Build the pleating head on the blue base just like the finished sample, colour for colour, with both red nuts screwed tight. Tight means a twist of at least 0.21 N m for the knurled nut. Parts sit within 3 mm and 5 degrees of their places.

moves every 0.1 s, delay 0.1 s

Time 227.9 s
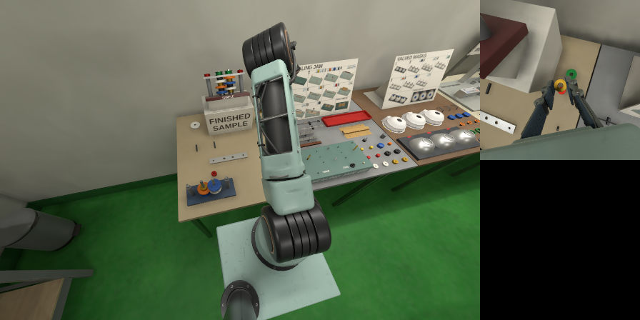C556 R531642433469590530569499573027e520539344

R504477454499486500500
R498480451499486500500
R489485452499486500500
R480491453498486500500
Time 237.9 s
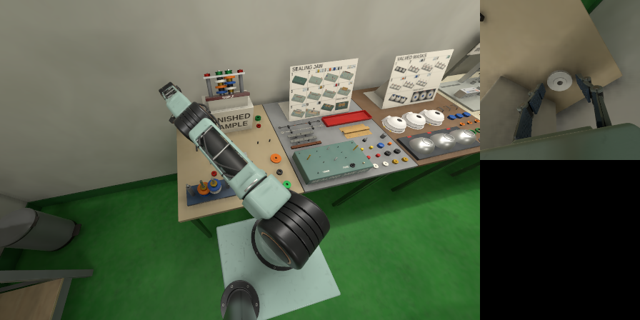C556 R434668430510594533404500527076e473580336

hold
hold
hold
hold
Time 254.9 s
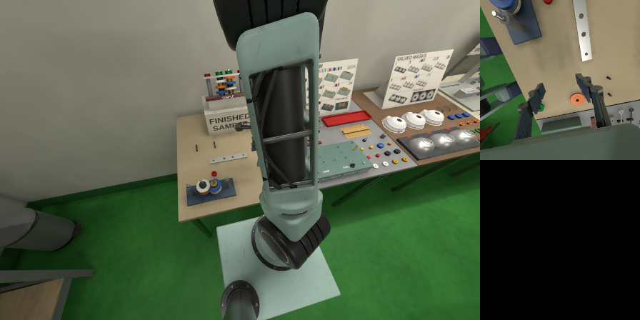C556 R525644357500600499475501597076e510506304

R540512523
R538512521
R532512517
R526512514
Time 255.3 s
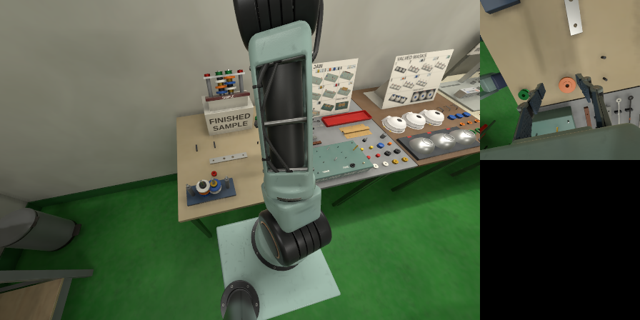C556 R543650367500600499475501597076e516513318

R515510509
R507508504
R502505501
hold
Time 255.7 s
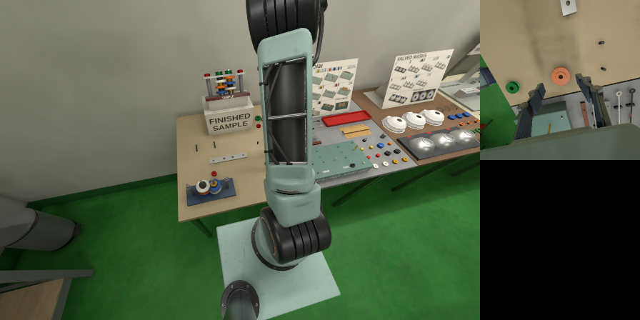C556 R551655371500600499475501597076e520518325

hold
hold
R500506500e498504505
R500513500e499508509
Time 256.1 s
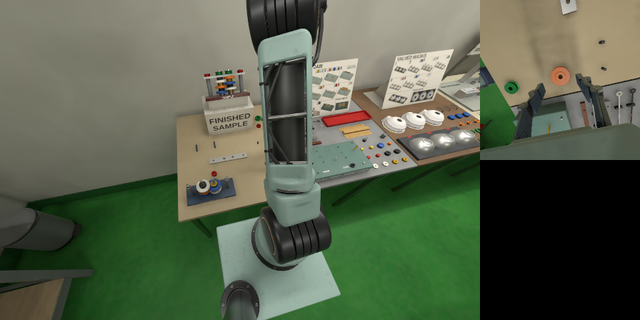C556 R551655371500600500475500597076e520518325

R501519501e502511512
R501521500
R500519500
R500517500
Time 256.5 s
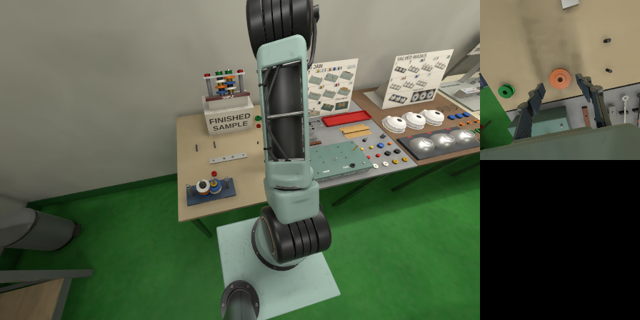C556 R551662372500600499476501597076e520522330

R500512500
R500508500
R500504500
hold
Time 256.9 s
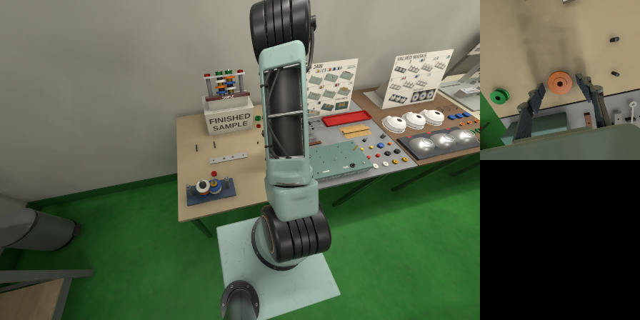C556 R551669372500600500476501597076e522525333

hold
R500500500500500500470
hold
hold
hold
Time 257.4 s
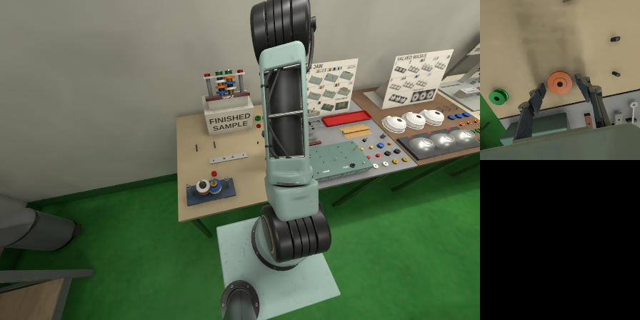C556 R551669372500600500476500597069e522526334

hold
hold
R500498500
R499492500
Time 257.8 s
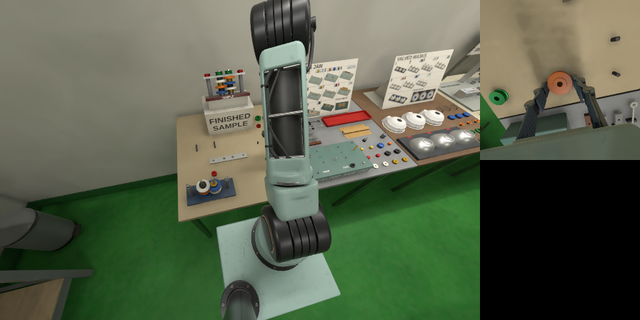C556 R551669372500600500476500597057e522526334

R497484498
R489478493
R479474487
R470475481
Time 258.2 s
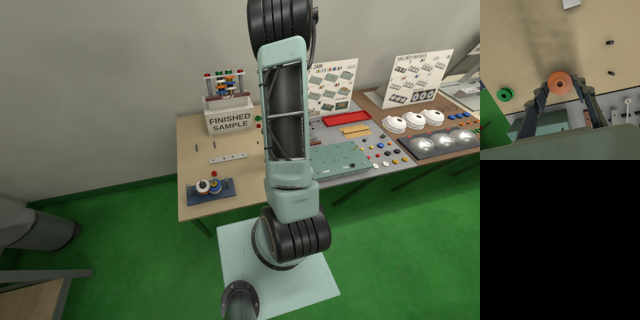C556 R549663370500600500476500597057e519521328

R463477477
R460479476
R459479476
R459480475
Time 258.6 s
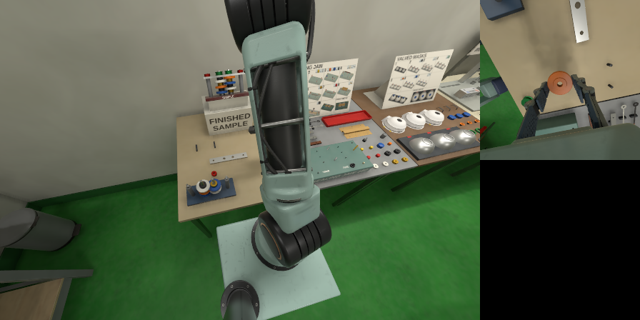C556 R534652361500600501476500597057e512511313

R460481475
R460480475
R460480476
R460481477
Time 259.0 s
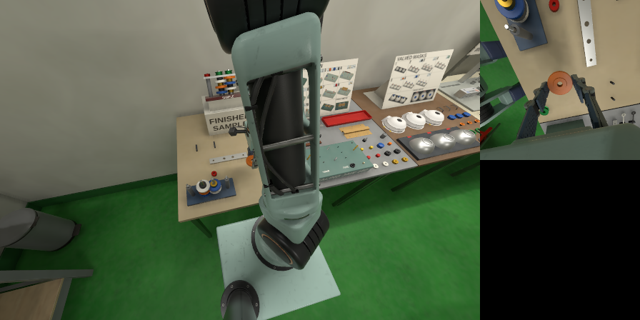C556 R516643350500600500476500597057e509504295

R459481475
R459484475
R459487475
R459492475499500500500
